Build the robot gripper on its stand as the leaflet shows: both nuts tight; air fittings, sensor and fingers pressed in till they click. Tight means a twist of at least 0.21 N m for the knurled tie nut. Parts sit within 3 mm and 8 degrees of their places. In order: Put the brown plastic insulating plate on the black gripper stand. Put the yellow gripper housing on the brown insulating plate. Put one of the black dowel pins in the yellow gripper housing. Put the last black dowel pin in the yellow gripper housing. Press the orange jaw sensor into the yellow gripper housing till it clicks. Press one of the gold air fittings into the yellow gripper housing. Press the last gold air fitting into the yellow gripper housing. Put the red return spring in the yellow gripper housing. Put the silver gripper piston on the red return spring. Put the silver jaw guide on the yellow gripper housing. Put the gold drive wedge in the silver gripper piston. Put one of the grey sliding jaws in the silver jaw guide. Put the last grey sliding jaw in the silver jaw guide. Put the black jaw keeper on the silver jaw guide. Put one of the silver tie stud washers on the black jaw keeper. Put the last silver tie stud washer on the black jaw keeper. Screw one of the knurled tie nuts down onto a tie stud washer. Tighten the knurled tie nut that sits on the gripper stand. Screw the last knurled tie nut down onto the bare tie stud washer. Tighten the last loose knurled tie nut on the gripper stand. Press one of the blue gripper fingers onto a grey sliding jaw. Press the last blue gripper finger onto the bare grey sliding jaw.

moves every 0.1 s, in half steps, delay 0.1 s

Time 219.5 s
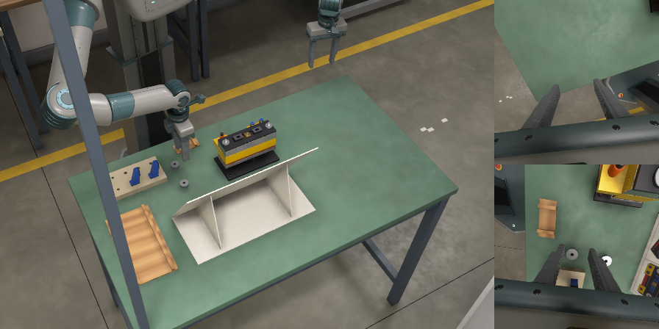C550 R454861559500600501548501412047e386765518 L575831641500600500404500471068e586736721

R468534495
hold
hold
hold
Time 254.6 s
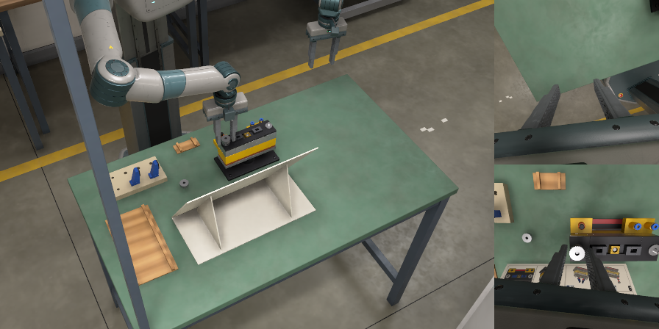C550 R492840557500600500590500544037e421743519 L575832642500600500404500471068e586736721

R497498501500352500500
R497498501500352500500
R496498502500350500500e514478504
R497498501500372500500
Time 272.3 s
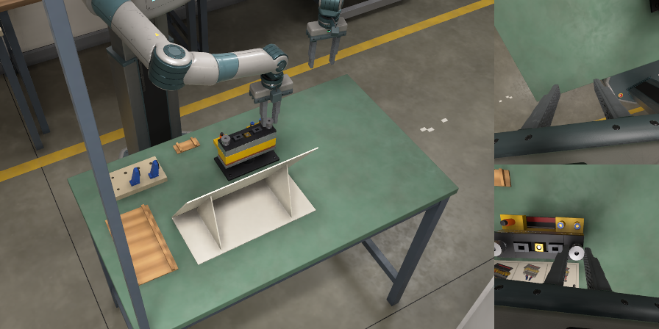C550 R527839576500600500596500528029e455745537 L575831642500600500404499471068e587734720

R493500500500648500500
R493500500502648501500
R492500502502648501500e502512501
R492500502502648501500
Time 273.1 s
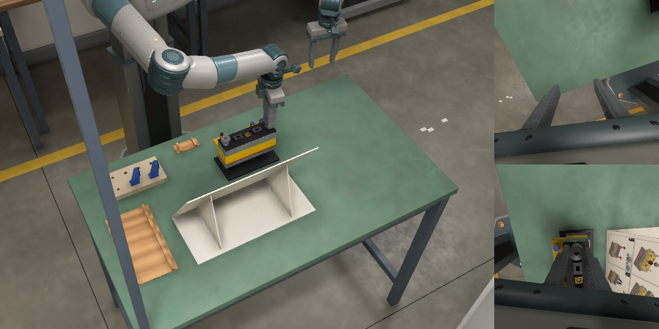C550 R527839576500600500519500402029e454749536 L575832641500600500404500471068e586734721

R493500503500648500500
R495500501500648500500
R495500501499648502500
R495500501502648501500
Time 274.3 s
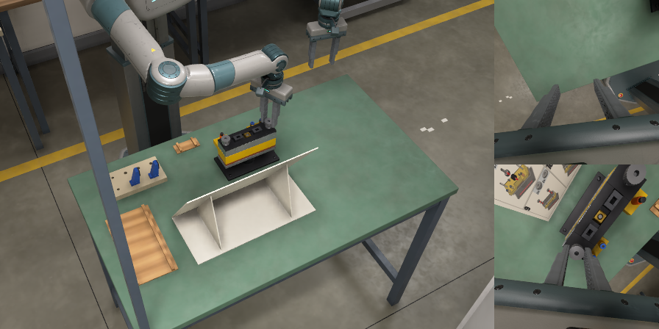C550 R527839576500600500421500562029e452759537 L575832642500600500404500471068e586734721

hold
hold
hold
R495500501499500502515
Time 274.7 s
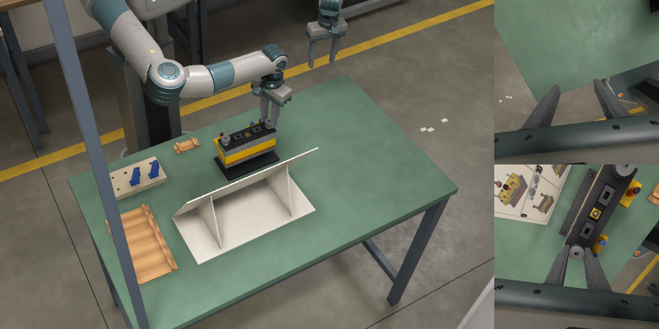C550 R527839576500600500427500568029e452760537 L575832642500600500404500471068e586734721

R495500501499500502509
hold
hold
R497496501501486498500
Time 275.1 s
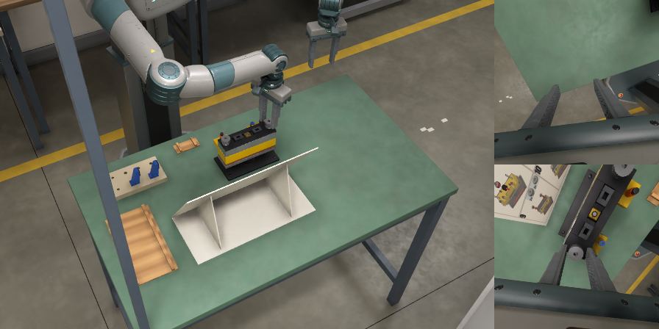C550 R527840576499600500427500568038e452760537 L575831642500600500404500471068e587734721

R496496500501444498500
R496496500501400498500
R496498500500368500500
R497498501500356500500e512472500
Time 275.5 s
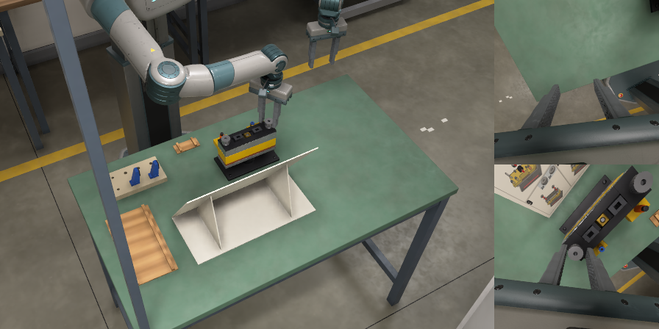C550 R527839576500600500412500547038e452759537 L575832641500600500404500471068e586734721

R497498501500352500500
R498498499500352500500
R497496501500352500500
R496498500501352498500
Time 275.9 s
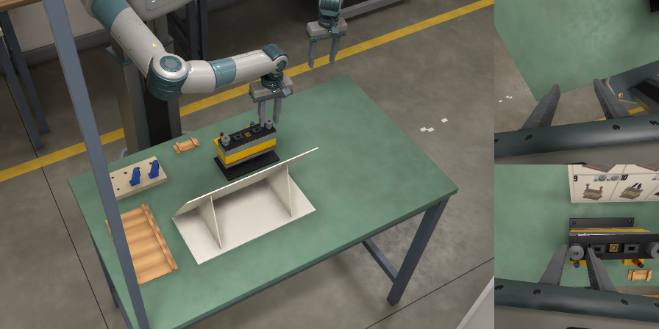C550 R527839576499600500410500457038e453754537 L575832642500600500404500471068e586734721

R496498500501352498500
R497498498501352498500
R497498501500352500500
R497498501500350500500
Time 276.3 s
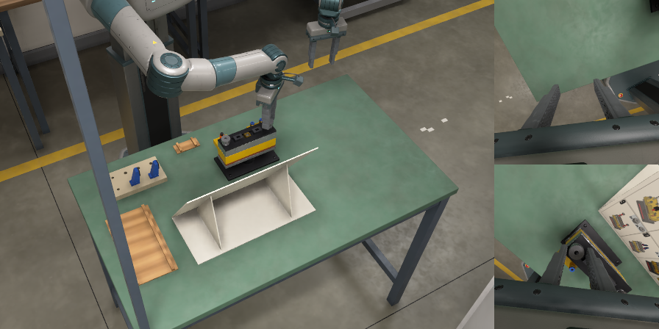C550 R527839576500600500472500404038e453752536 L575831641500600500404500471068e586734721

R497498501500350500500
R497498501500352500500
R497498501500352500500e507486504
R497498501500352500500
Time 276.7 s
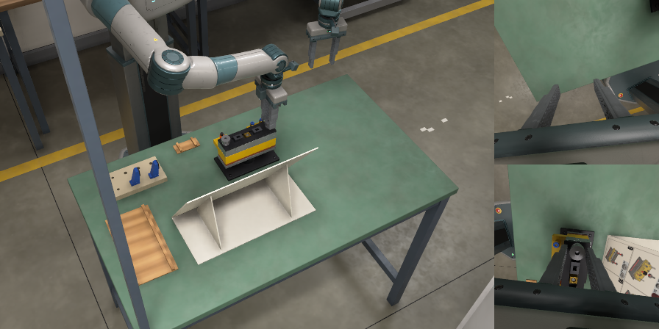C550 R527839576500600500554500416038e454750537 L575832642500600500404500471068e586734721

R497498501502352501500
R497498501502352501500
R497498501500350500500
R497498501501350498500
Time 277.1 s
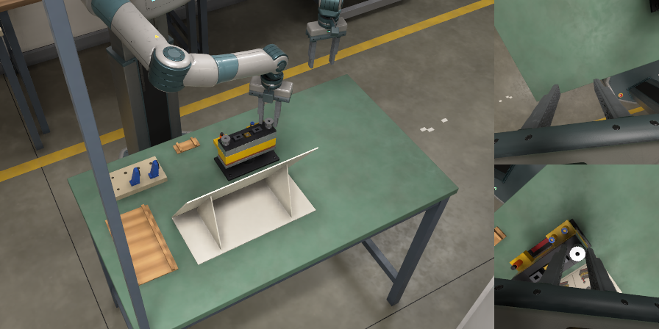C550 R527839576499600500599501484038e455747537 L575832642500600500404500471068e587734720

R497498501501350498500
R496496500500352500500
R496498500500352500500
R497498501500352500500
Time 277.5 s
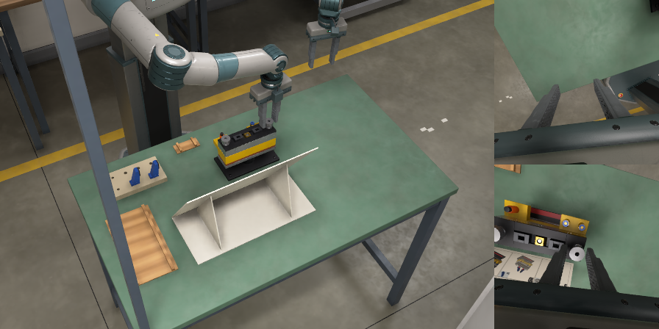C550 R527839576500600500577500564038e455746537 L575832642500600500404500471068e587734720

R497498501500352500500e509490505
R497498501500352500500
R497498501500356500500
R496498500500394500500
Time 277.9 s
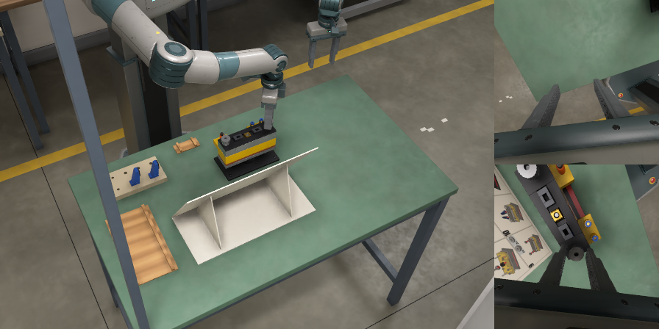C550 R527839576500600500503500600038e456744537 L575831642500600500404500471068e587734721

R496498500500444500482
R496498500500518500500
R497498501500580500500
R496498502500624500500
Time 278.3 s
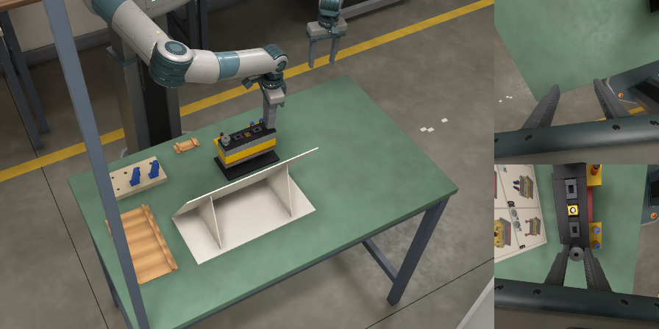C550 R527839576500600500473500596029e456743537 L575832641500600500404500471068e587734721

R496498502500642500500e502504501
R497498501500646500500
R497498501500648500500
R496498500500648500500
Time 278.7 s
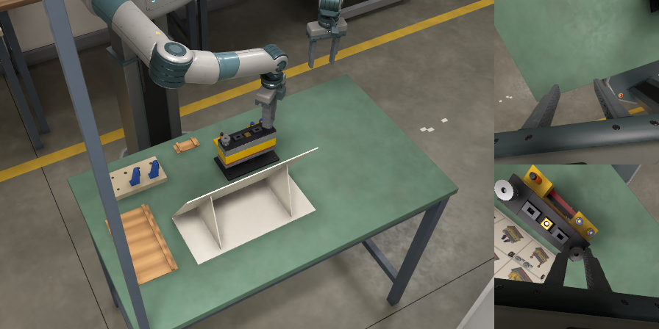C550 R527839576500600500554500584029e456744537 L575832642500600500404500471068e586734721

R496498500500650500500
R496498500500650500500
R496498500499650502500
R494498499499648502500
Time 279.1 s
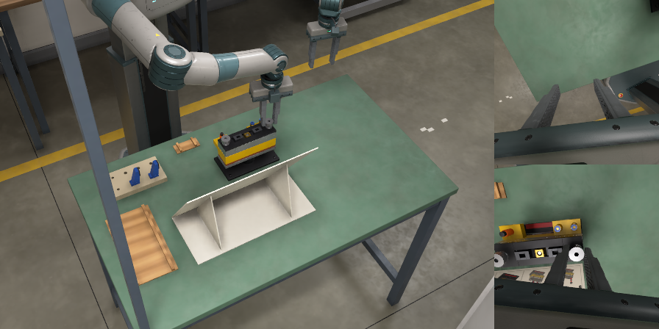C550 R527839576500600500599500515029e455746537 L575832642500600500404500471068e586734721

R494498499499648502500
R494498499499648502500
R494498499499650502500
R491498499500650500500
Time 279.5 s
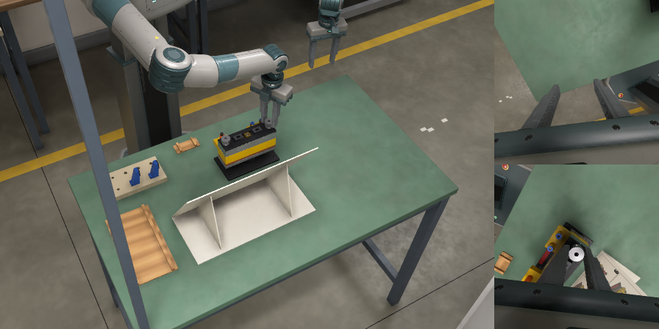C550 R527839576500600500577500436029e455748537 L575832642500600500404499471068e586734721

R491498499500650500500
R491498499500648500500e499512502
R492498502501648503500
R495498501499648502500
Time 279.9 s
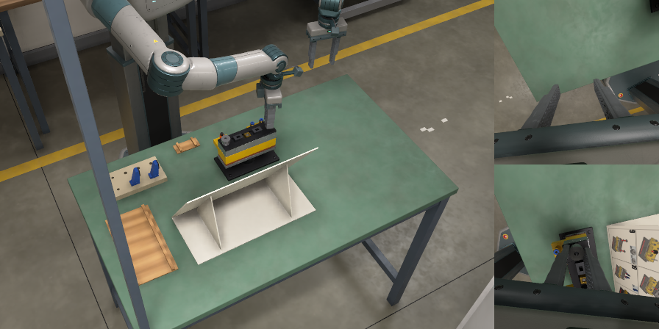C550 R527839576500600500503500400028e454750536 L575831641500600500404500471068e587734721

R495498501501650503500
R495498501500650500500
R493498500500650500500
R493498500500648500500
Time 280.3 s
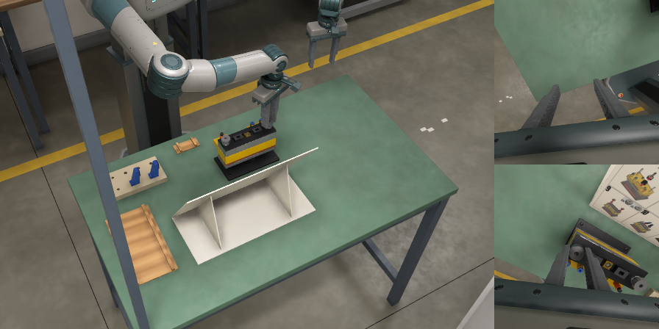C550 R527839576500600500427500432028e453753537 L575832641500600500404500471068e586734721

R493498500502648501500
R495498501502650501500e500518504
R495498501500650500500
R495498501500648500500
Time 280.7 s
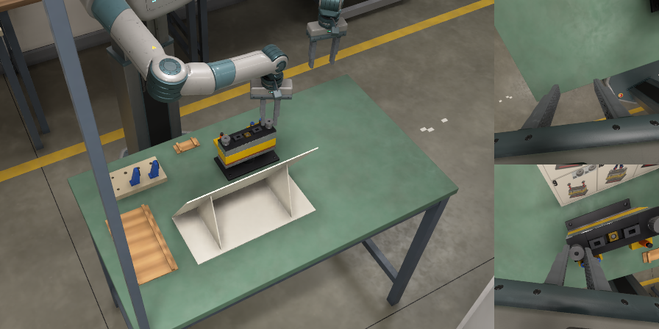C550 R527840576500600500401500510028e452756537 L575832642500600500404500471068e586734721

R495498501500620500500
R493498500502574501500
hold
hold
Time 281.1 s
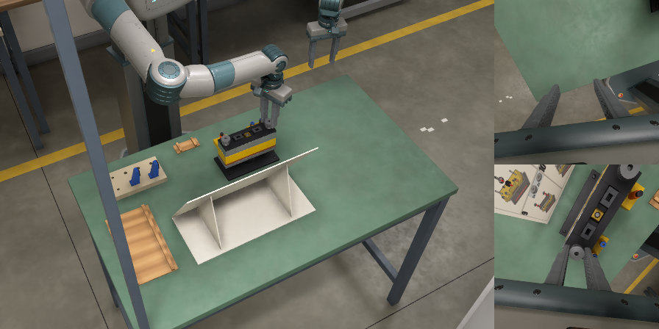C550 R527840576500600500423500564028e452759537 L575832641500600500404500471068e586734721

hold
hold
R493498500499500502514
R495498501499500502509
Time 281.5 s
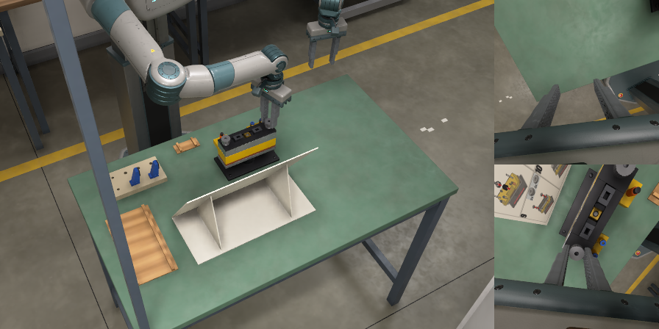C550 R527840576500600500427500568028e452759537 L575832642500600500404500471068e586734721

hold
hold
R497498501500488500500
R497498501500448500500
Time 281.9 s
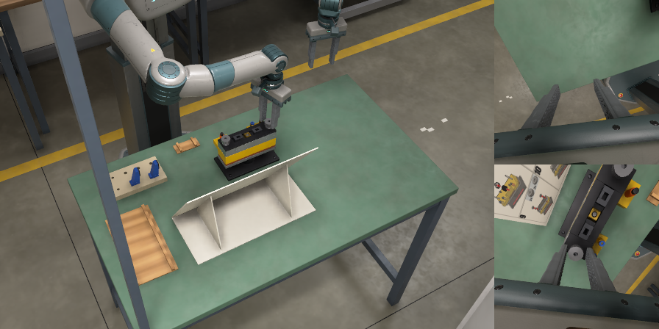C550 R527840576500600500427500568037e452759537 L575831641500600500404500471068e586734721

R496498500501402498500
R496498500501370498500
R496498500500358500500
R497498501500354500500
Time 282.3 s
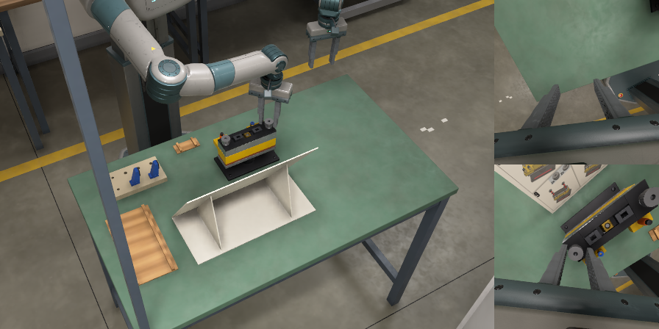C550 R527840576500600500402500521037e452758537 L575832642500600500404500471068e586734721

R497498501500352500500
R497498501500352500500
R497498501501352498500e509478501
R497498501501352498500
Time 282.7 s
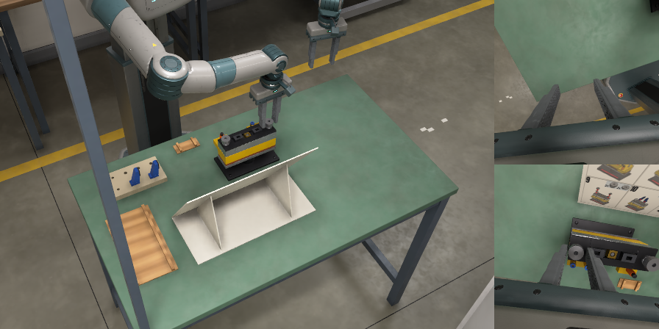C550 R527840576500600500419500441037e453754537 L575832642500600500404500471068e586734721

R497496501500350500500
R497498501500350500500
R497498501500350500500
R496498500502352501500
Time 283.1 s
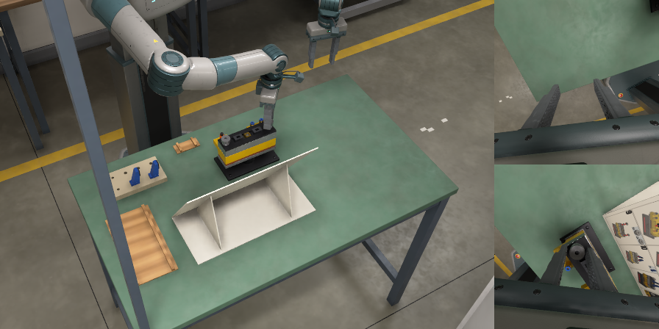C550 R527840576500600500491500400037e454751537 L575831642500600500404500471068e586734721

R496498500502352501500
R497498501500352500500
R497498501501352498500
R497498501501352498500
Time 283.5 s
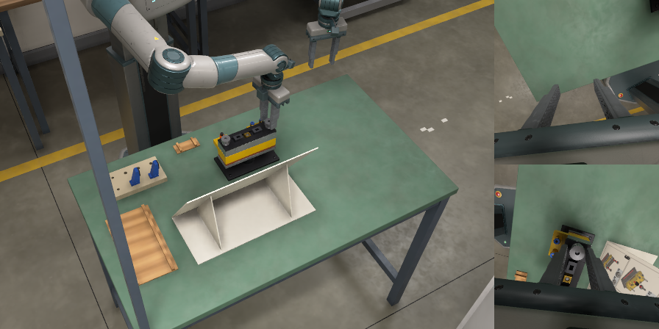C550 R527840576500600500569500427037e455749537 L575831642500600500404500471068e586734721

R497498501500352500500
R497498501500350500500e509488505
R497498501500350500500
R497496501500352500500
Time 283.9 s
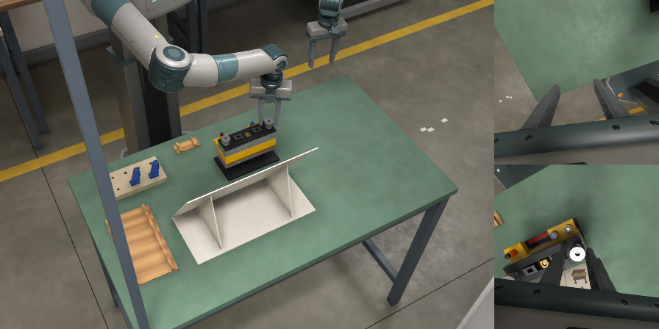C550 R527840576500600500600500504037e455747537 L575831642500600500404500471068e586734721

R496498500500352500500
R496498500500352500500
R497498501500350500500
R497498501500350500500
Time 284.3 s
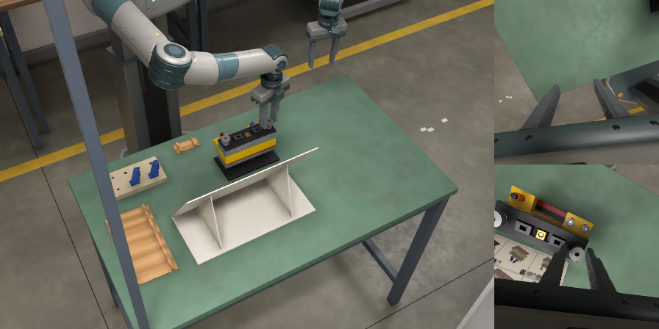C550 R527840576500600500563500577037e456745537 L575832642500600500404500471068e586734721

R497498501500352500500
R497498501500354500500
R497498501500390500500
R497498501500438500483
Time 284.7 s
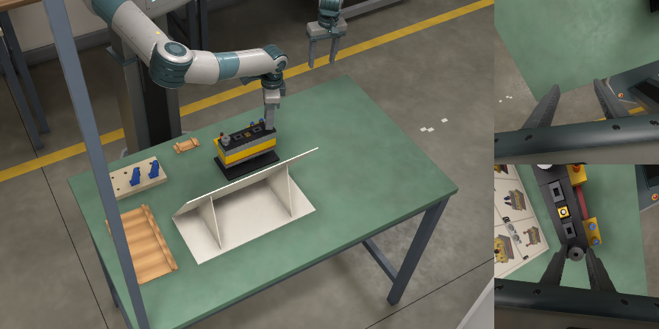C550 R527840576500600500485500599037e456744537 L575832642500600500404500471068e586734721

R496498500500512500500e503498502
R496498502500576500500
R496498502500620500500
R496498502500640500500
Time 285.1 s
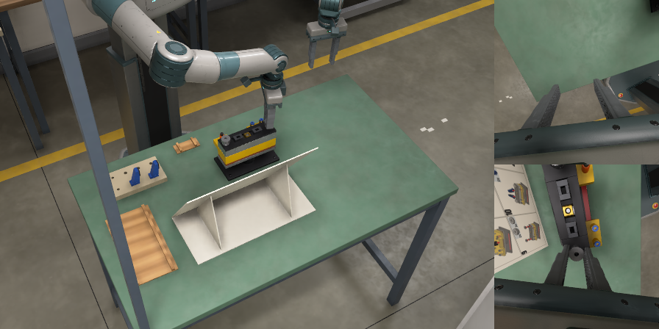C550 R527840576500600500493500600028e456743537 L575832641500600500404500471068e586734721

R496498502500646500500
R496498500500648500500
R496498500500648500500e500508500
R496498500500650500500
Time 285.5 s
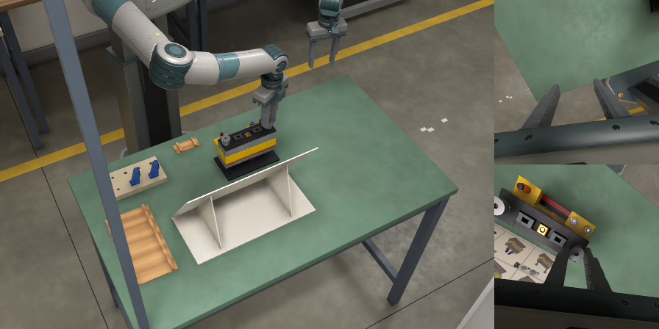C550 R527840576500600500569500573028e456745537 L575832642500600500404500471068e586734721

R496498500500650500500
R496498500500650500500
R494498499500648500500
R494498499500648500500
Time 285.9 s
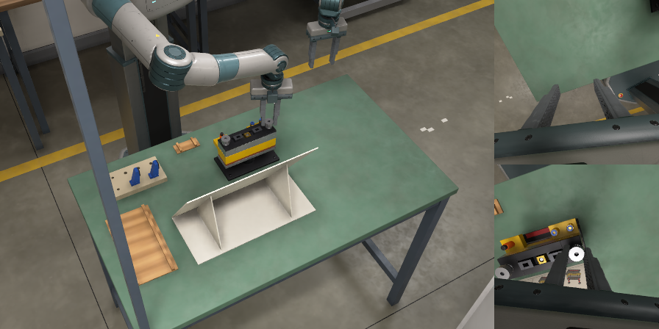C550 R527840576500600500600500507028e455746537 L575832642500600500404500471068e586735721

R494498499500648500500
R494498499500650500500
R493498500499650502500
R493498500499650502500e500514504
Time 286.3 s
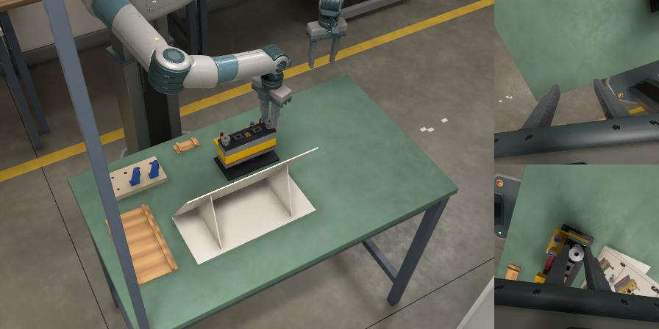C550 R527840576500600500563500422028e455749537 L575832642500600500404499471068e586735721

R493498500499648502500
R491498499500648500500
R490498501500648500500
R492498502502650501500e499516502
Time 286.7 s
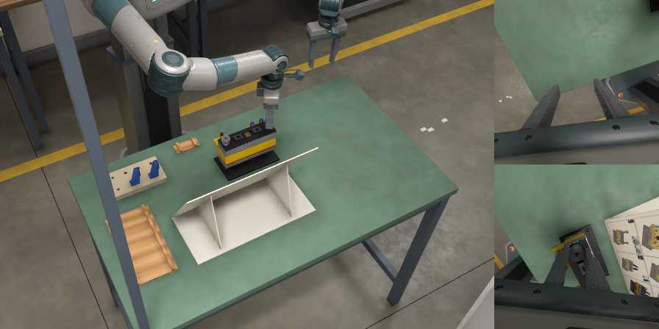C550 R527840576500600500484500401028e454751537 L575832641499600500404499471068e587734721

R492498502502650501500
R492498502502650501500
R492498502502648501500
R492498502502648501500
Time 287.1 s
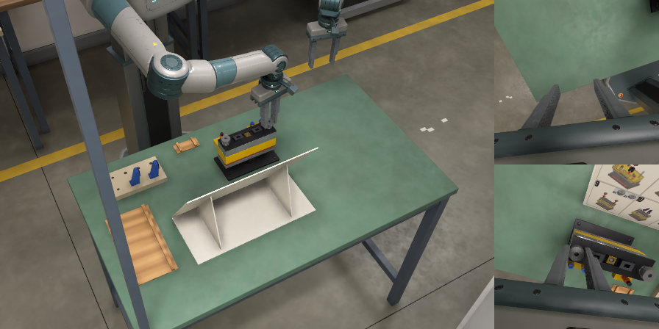C550 R527840576500600500415500447028e453753537 L575832641500600500404500471068e586734721

R493498503502648501500
R493498503502650501500
R493498503502650501500e499524506
R493498503502624501500
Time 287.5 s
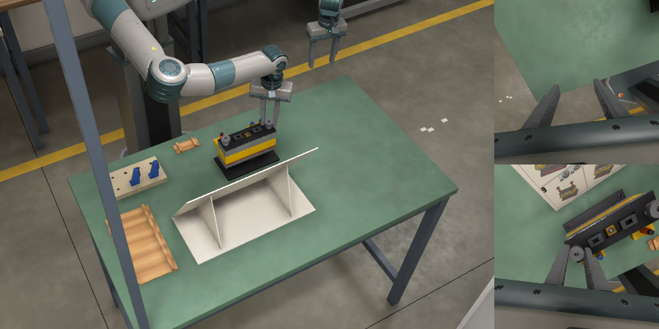C550 R527840576500600500404500529028e452757537 L575831641500600500404500471068e586734721

R493498503502578501500
hold
hold
hold
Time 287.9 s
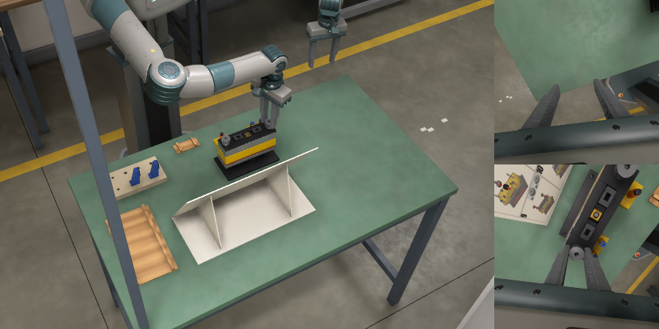C550 R527840576500600500426500567028e452759537 L575832641500600500404500471068e586734721

hold
R495498504502500501514
R495498504500500500509
hold
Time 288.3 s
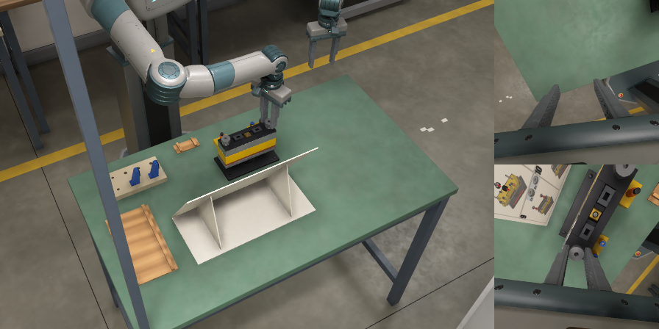C550 R527840576500600500427500568042e452759537 L575832642500600500404500471068e586734721

hold
R498498499500492500500
R498498499502452501500
R498498499502406501500
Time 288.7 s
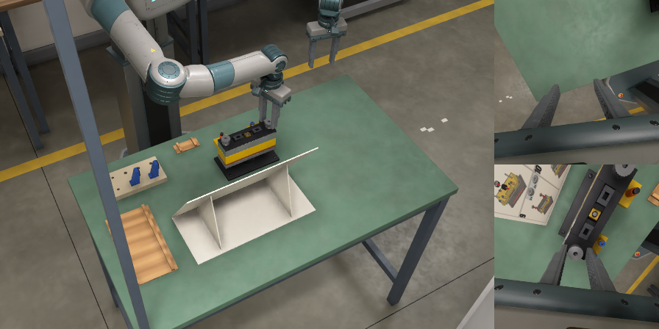C550 R527840576500600500425500566037e452759537 L575831642500600500404500471068e586734721

R496498500500372500500
R496498500501358498500
R497498501501354498500
R497498501501352498500e507478500
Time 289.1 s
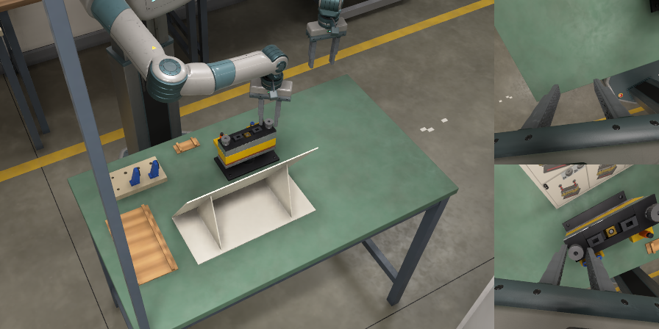C550 R527840576500600500400500503037e453757537 L575832642500600500404500471068e586734721

R497498501500352500500
R497496501500352500500
R496498500500352500500
R498496499501352498500
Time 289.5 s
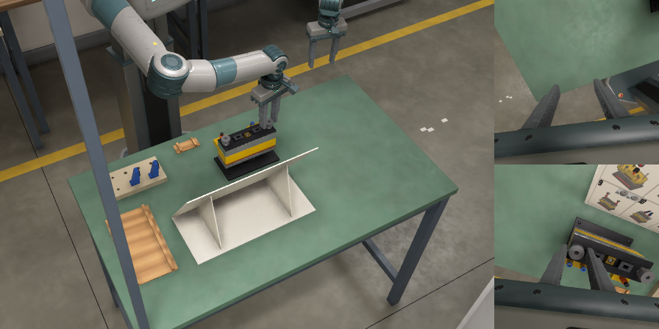C550 R527840576499600500432500427037e454753537 L575832642500600500404500471068e586734721

R496498500501350498500
R496498500501350498500
R496498500500350500500
R497498501500352500500
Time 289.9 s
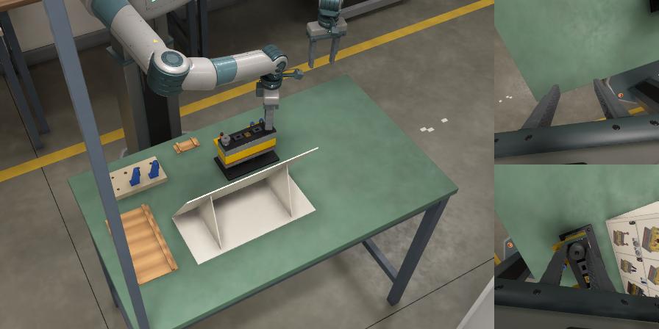C550 R527840576500600500510500401037e454751537 L575832642500600500404500471068e587734721

R497498501500352500500
R497498501500352500500e510482503
R497498501500352500500
R497498501502352501500
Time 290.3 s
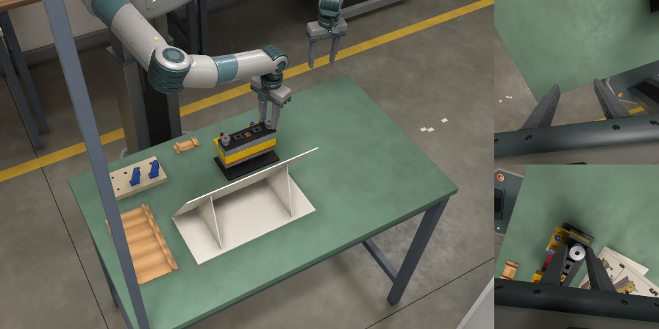C550 R527840576500600500581500442037e455748537 L575832642500600500404500471068e587734721

R497496501502352501500
R497498501500350500500
R496498502501350498500
R496498502501350498500
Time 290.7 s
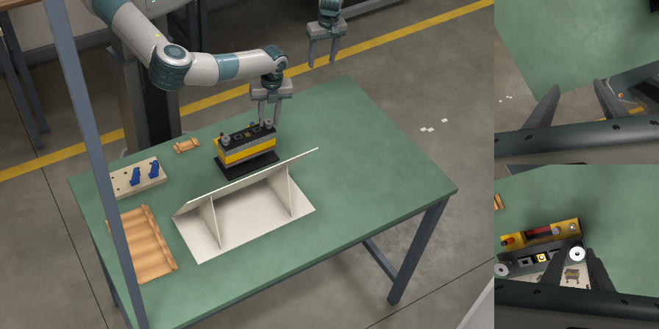C550 R527840576500600500599500512037e456746537 L575831642500600500404500471068e586734721

R497498501500352500500
R497498501500352500500
R497498501500352500500
R497498501500352500500
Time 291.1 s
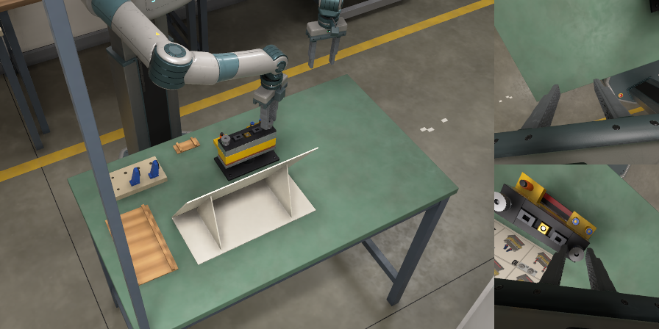C550 R527840576500600500557500582037e456745537 L575831642500600500404500471068e586734721

R497498498500352500500e507488504
R497498498500384500500
R496498500500432500483
R496498502500504500500
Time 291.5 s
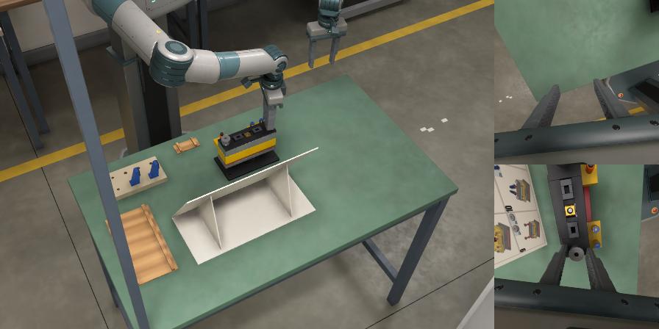C550 R527840576500600500479500598037e456743537 L575832642500600500404500471068e586734721

R497498501500570500500
R496498502500616500500
R496498502500640500500
R497498501500646500500
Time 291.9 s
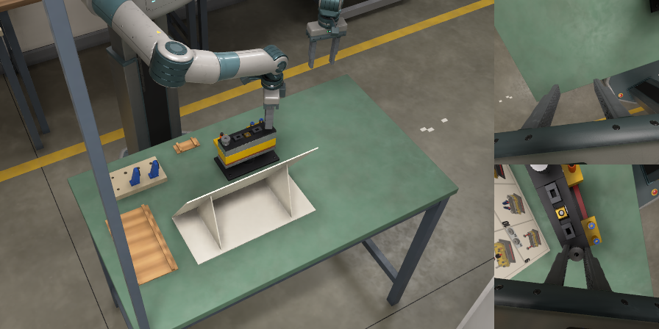C550 R527840576500600500511500599028e456743537 L575832641500600500404500471068e586734721

R497498501500648500500
R496498500500648500500
R496498500500650500500
R496498500500650500500
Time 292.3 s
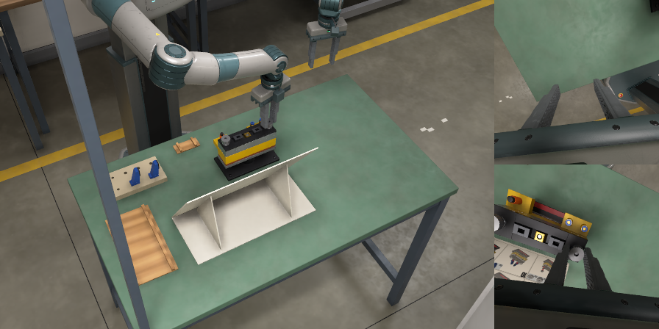C550 R527840576500600501581500558028e456745537 L575832642500600500404500471068e586734721

R496498500499650502500e501508503
R494498499499648502500
R494498499499648502500
R494498499499648502500
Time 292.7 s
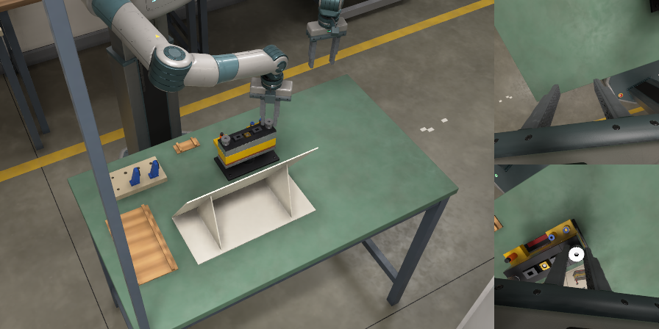C550 R527840576500600500597500477028e455747537 L575832642500600500404500471068e587734721

R494498499499650502500
R492498498499650502500
R491498499499650502500e501512503
R491498499499650502500e499512502
